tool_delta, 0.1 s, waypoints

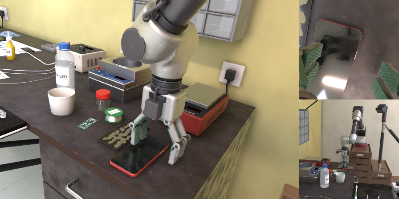R 53 325 463, 0 100 0, 82 0 -57, 92. Camera 355, 5 41 91, 99 -11 0

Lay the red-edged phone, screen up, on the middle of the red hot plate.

R470488491500500499500
